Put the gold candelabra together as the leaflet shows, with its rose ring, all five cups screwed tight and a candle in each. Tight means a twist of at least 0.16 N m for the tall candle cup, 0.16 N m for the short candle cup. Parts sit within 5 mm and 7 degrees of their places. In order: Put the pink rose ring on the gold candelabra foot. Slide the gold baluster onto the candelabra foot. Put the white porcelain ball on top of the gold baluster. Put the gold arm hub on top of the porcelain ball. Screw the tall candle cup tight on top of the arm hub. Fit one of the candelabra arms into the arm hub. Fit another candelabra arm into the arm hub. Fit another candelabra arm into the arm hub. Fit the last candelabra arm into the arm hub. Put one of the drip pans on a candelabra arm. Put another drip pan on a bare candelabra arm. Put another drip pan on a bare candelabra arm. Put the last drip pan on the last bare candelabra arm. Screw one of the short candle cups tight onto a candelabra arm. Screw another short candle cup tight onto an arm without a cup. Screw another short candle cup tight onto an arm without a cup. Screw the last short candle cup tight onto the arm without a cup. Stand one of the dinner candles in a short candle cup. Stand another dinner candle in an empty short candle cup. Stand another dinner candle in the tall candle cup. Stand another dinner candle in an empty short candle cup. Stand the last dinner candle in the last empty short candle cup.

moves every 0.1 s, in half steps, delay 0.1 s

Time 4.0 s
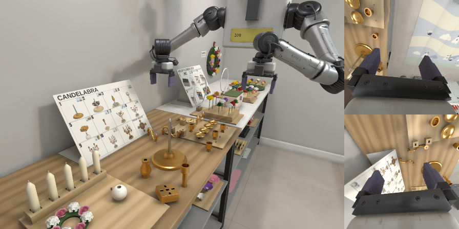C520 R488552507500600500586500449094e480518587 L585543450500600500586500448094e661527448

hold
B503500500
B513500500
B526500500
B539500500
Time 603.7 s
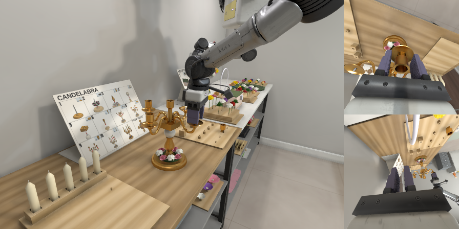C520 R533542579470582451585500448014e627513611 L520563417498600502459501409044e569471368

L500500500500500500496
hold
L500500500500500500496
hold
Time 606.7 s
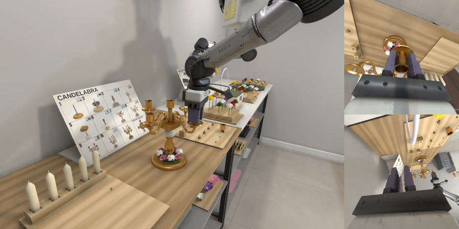C520 R533542579470582451585500448014e627513611 L520563417498600502452501412029e569470368

L500500500500582502500
L500500500498584502500
L500500500498586502500
L500500500498586502500
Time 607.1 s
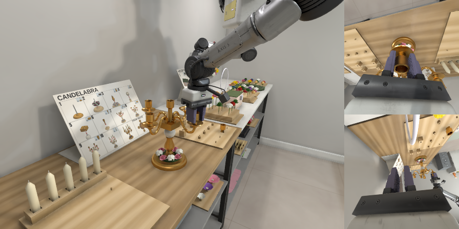C520 R533542579470582451585500448014e627513611 L520563416499600502412500453029e568469368

L500500500498584502500
L500500500498584502500
L498500500500584502500
L498500500500584502500
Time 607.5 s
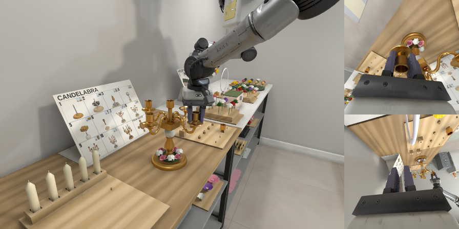C520 R533542579470582451585500448014e627513611 L520563417499600502401499511029e566469367

L498500500500584502500
L500500500500586502500
L500500500500584502500
L500500500499584504500
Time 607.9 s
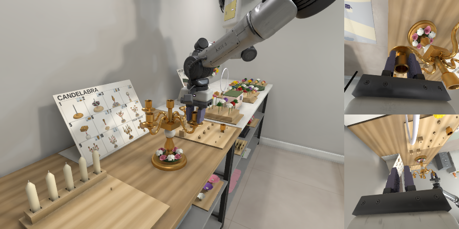C520 R533542579470582451585500448014e627513611 L520563416500600502424499565029e565468367

L498498500499584504500
L500498500500586502500
L500498500500584502500
L500500502500584502500
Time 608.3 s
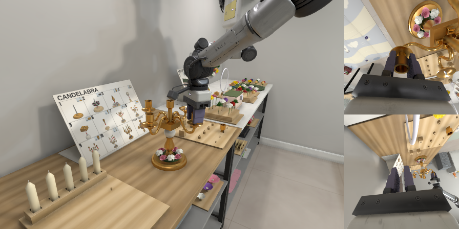C520 R533542579470582451585500448014e627513611 L520563416500600501474499597029e564468367

L500500500500584502500
L500500500500586502500
L500498500500570502500
L500498500502538502500
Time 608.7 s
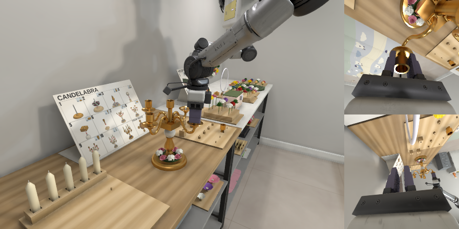C520 R533542579470582451585500448014e627513611 L520563416499600500532500595029e563467367

L500500500502512500500
hold
hold
L500500500500500500517
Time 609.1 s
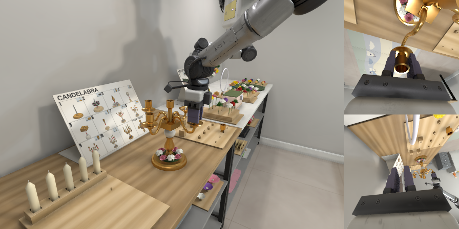C520 R533542579470582451585500448014e627513611 L520563417499600501542500591029e564467367

hold
hold
hold
hold
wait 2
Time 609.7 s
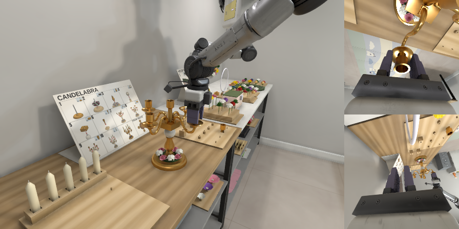C520 R533542579470582451585500448014e627513611 L520563417499600501542500591046e564467367

hold
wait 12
L500500500500488500500
L500500500500464500500
L500500500500444500500
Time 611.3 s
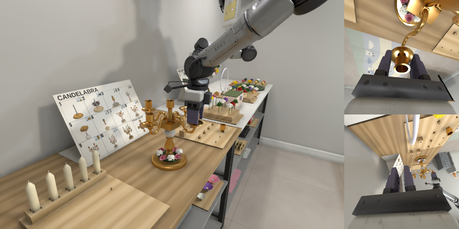C520 R533542579470582451585500448014e627513611 L520563416499600501532500595046e564467367

L500500500502436498500
L502500500502434498500
L502500500500434498500
L502500500500434500500
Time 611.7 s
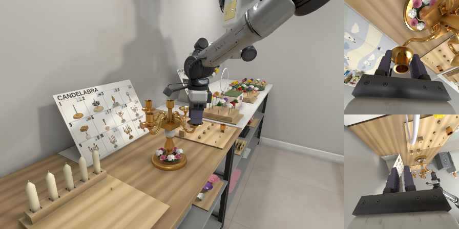C520 R533542579470582451585500448014e627513611 L520563416499600501486499599046e564467367

L500500500500434500500
L500500500502434500500
L498500500502436498500
L498500500502436498500
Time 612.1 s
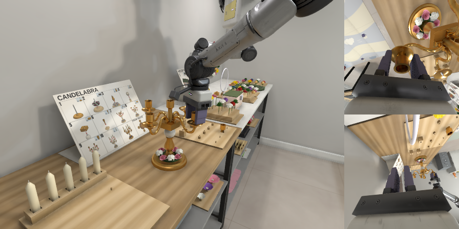C520 R533542579470582451585500448014e627513611 L520563417499600502443498582046e565468367

L500500500500434498500
L502500500500434498500
L500500500500434500500
L500500498500436500500
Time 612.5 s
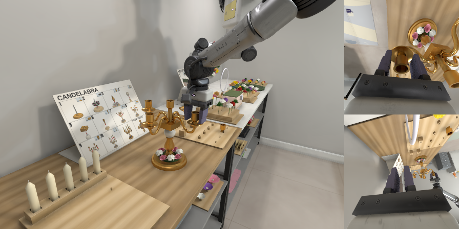C520 R533542579470582451585500448014e627513611 L520563416499600502412499548046e566469367

L500500500502436498500
L500500500502434498500
L500500500500434498500
L500500500500434500500
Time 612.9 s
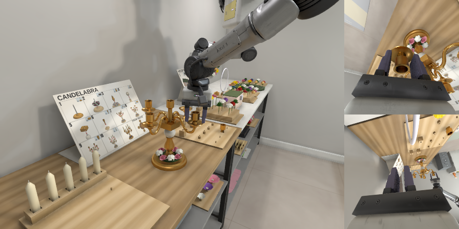C520 R533542579470582451585500448014e627513611 L520563416499600502400499503046e567469368

L500500502500436500500
L500500500502436500500
L500500500502436498500
L500500500502434498500
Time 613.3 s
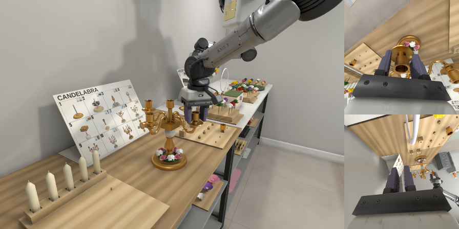C520 R533542579470582451585500448014e627513611 L520563416498600502409500459046e568470368

L500500502500434498500
L500500500500434498500
L500500500500434498500
L498500500502434500500
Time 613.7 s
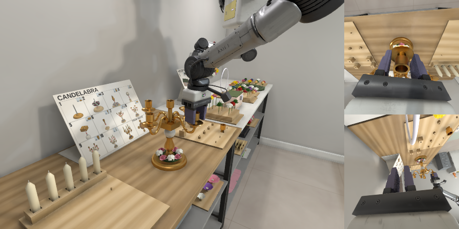C520 R533542579470582451585500448014e627513611 L520563416499600502437501422046e569471368

L500500500502446500500
L500500500500472500500
hold
L500500500500500500500
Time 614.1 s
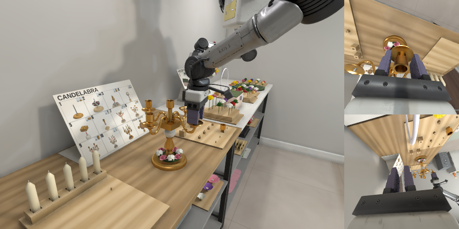C520 R533542579470582451585500448014e627513611 L520563417498600502458501409046e570471368

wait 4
L500500500500500500496
hold
hold
hold
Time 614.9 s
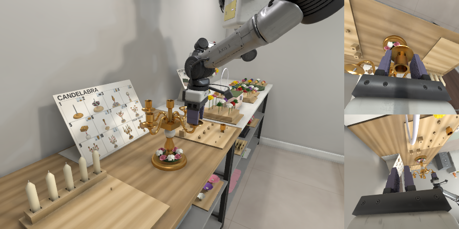C520 R533542579470582451585500448014e627513611 L520563416498600502458501409046e570471368

hold
L500500500500500500496
hold
L500500500500500500496
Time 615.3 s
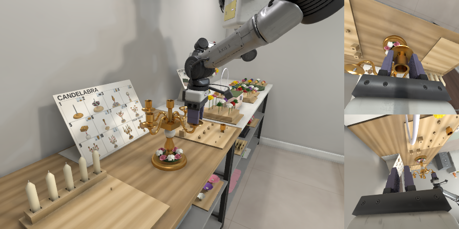C520 R533542579470582451585500448014e627513611 L520563416498600502458501409038e570471368

hold
L500500500500500500496
hold
L500500500500500500496
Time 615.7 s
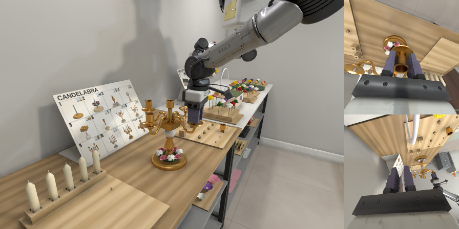C520 R533542579470582451585500448014e627513611 L520563416498600502458501409030e570471368

hold
L500500500500500500496
hold
hold
hold
hold
L500500500500500500505
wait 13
L500500500500516500500
L500500500500546500500
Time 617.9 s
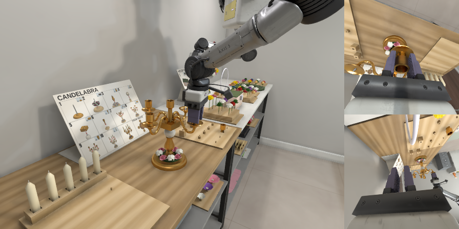C520 R533542579470582451585500448014e627513611 L520563416498600502458501409029e570471368

L500500500500572502500
L500500500498584502500
L500500500498584502500
L500500500498584502500
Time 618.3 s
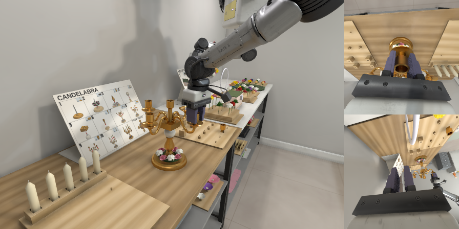C520 R533542579470582451585500448014e627513611 L520563416499600502419500441029e568470368

L500500500498584502500
L500500500498584502500
L500500500500584502500
L500500500500586502500
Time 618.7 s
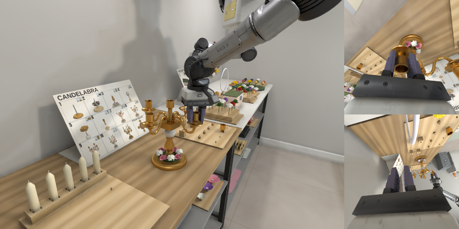C520 R533542579470582451585500448014e627513611 L520563416499600502400499496029e567469368

L500500500498586502500
L500500500498584502500
L500500500500584502500
L500500500500584502500
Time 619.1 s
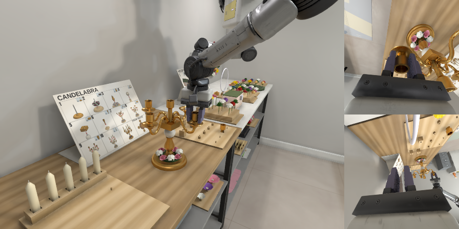C520 R533542579470582451585500448014e627513611 L520563416500600501415499553029e566469368

L498498500500584502500
L498498500500584502500
L498498500499586504500
L500500500501586504500
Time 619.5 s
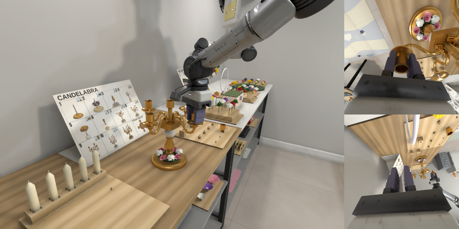C520 R533542579470582451585500448014e627513611 L520563416500600501460500592029e565468368

L500498500500584502500
L500498500500584502500
L500500500500584502500
L500500500502570502500
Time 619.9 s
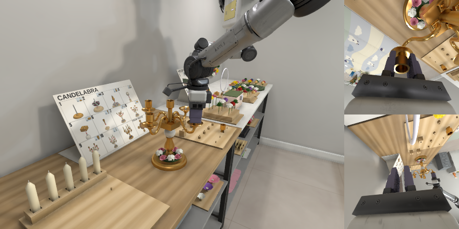C520 R533542579470582451585500448014e627513611 L520563416499600500519500598029e564467367

L500500500500538500500
L500500500500512500500
hold
hold
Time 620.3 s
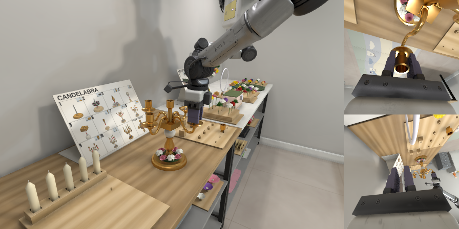C520 R533542579470582451585500448014e627513611 L520563416499600501542500591029e564467367

L500500500500500500517
hold
hold
hold
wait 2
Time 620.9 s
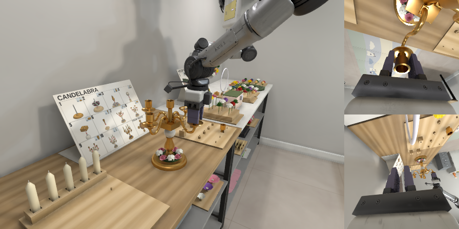C520 R533542579470582451585500448014e627513611 L520563416499600501542500591043e564467367

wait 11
L500500500500500500496
hold
hold
hold
hold
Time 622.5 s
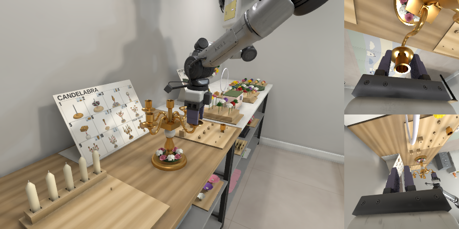C520 R533542579470582451585500448014e627513611 L520563416499600501542500591042e564467367

L500500500500500500496
hold
L500500500500500500496
hold
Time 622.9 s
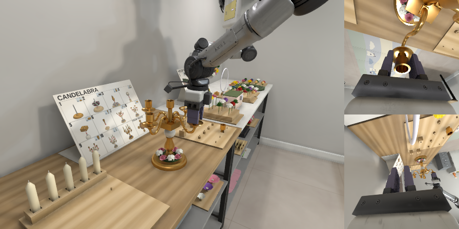C520 R533542579470582451585500448014e627513611 L520563416499600501542500591034e564467367

L500500500500500500496
hold
L500500500500500500496
hold
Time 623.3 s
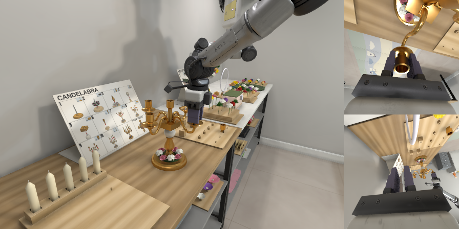C520 R533542579470582451585500448014e627513611 L520563416499600501542500591029e564467367

L500500500500500500496
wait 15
L500500500500500500516
hold
hold
hold
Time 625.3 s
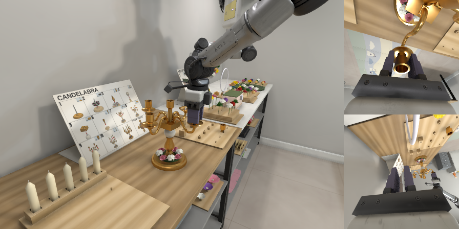C520 R533542579470582451585500448014e627513611 L520563416499600501542500591043e564467367

hold
hold
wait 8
L500500500500488500500
L500500500500464500500
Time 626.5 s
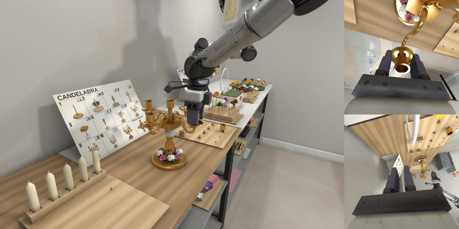C520 R533542579470582451585500448014e627513611 L520563416499600501540500592045e564467367

L500500500500444500500
L500500500502436500500
L500500500502434500500
L500500500500434498500
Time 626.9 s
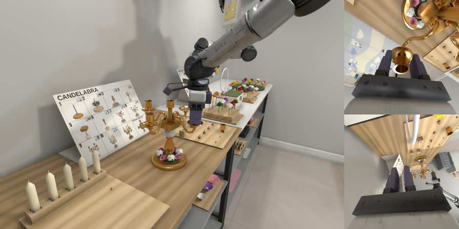C520 R533542579470582451585500448014e627513611 L520563416498600501498499600045e564468367

L500500500500434498500
L500500500502434500500
L502500498500434500500
L500500500500436500500
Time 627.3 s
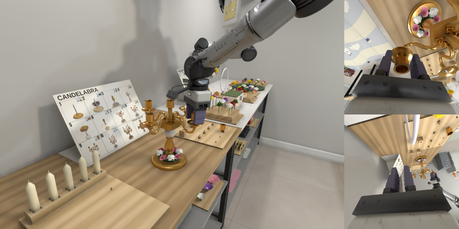C520 R533542579470582451585500448014e627513611 L520563416499600501453499588045e565468367

L500500502500436500500
L500500500502434500500
L500500500502434498500
L500500498500434498500
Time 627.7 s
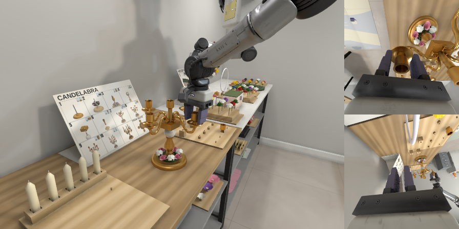C520 R533542579470582451585500448014e627513611 L520563416499600501419498558045e566469368

L500500500500436500500
L500500500500436500500
L500500500502434500500
L498500500502434500500
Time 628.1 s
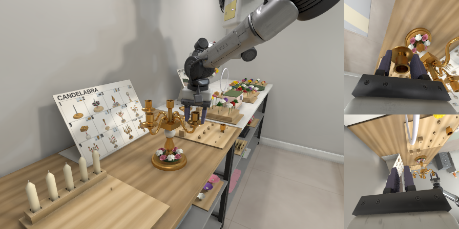C520 R533542579470582451585500448014e627513611 L520563416499600501401498515045e567470368

L500500500502434498500
L500500502500434498500
L500500502500436500500
L500500502500436500500
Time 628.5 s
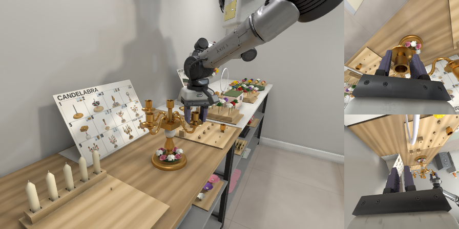C520 R533542579470582451585500448014e627513611 L520563417499600501405499469045e568471368

L500500500502434500500
L500500500502434500500
L500500498500434498500
L500500500500436498500
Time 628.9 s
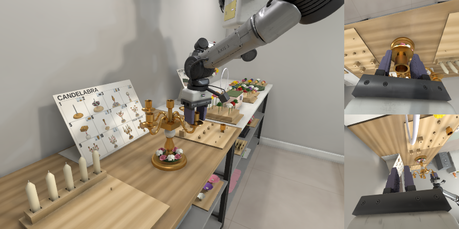C520 R533542579470582451585500448014e627513611 L520563416499600501429500430045e569471368

L500500500500436500500
L500500500500446500500
L500500500502470500500
hold
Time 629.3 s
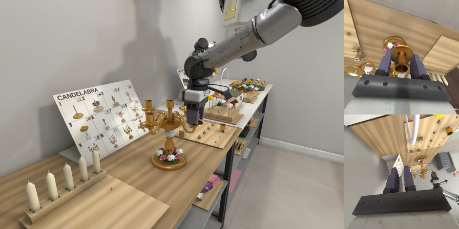C520 R533542579470582451585500448014e627513611 L520563417499600501458500409045e570472368

L500500500500500500500
hold
hold
hold
hold
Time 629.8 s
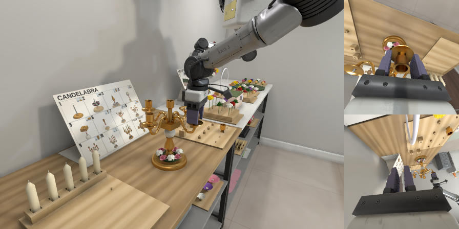C520 R533542579470582451585500448014e627513611 L520563417499600501458500409045e570472368

L500500500500500500496
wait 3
L500500500500500500505
L500500500500500500505
L500500500500500500505
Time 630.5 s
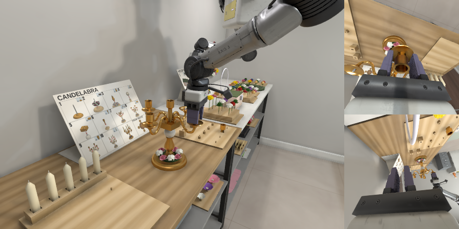C520 R533542579470582451585500448014e627513611 L520563417499600501458500409036e570472368

L500500500500500500505
L500500500500500500505
L500500500500500500505
L500500500500500500505
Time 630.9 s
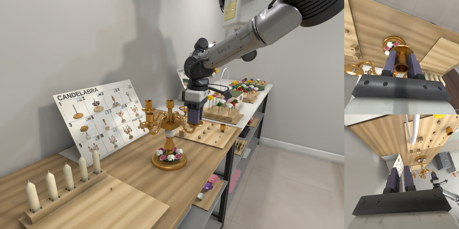C520 R533542579470582451585500448014e627513611 L520563417499600501458500409029e570472368

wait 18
L500500500500506500500
L500500500500518500500
L500500500500528500500
L500500500500534500500
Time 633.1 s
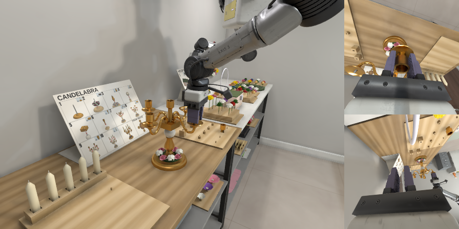C520 R533542579470582451585500448014e627513611 L520563417499600501451500413029e570472368

L500500500500534500500
L502500500500532500500
L502500500500532502500
L500500498498532502500
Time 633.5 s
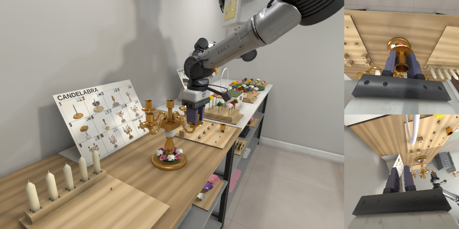C520 R533542579470582451585500448014e627513611 L520563417499600501432500426029e569471368

L500500498498534500500
L500500498498534500500
L502500500500532500500
L502500500500532500500
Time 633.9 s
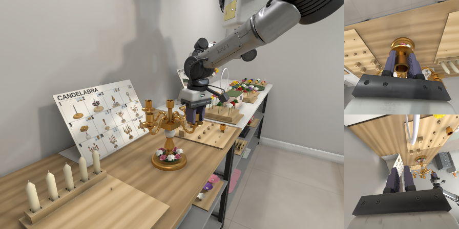C520 R533542579470582451585500448014e627513611 L520563417498600501417499445029e569471368

L502500500500532500500
L500500500500532500500
L500500500500532500500
L500500500498534500500
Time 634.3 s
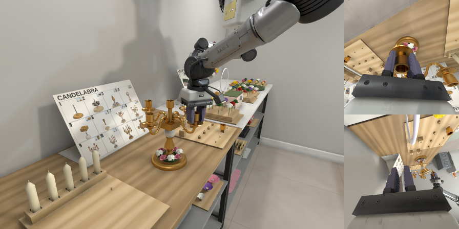C520 R533542579470582451585500448014e627513611 L520563417499600501406499465029e568471368

L500500500498534500500
L500500500500532500500
L500500500500526500500
hold
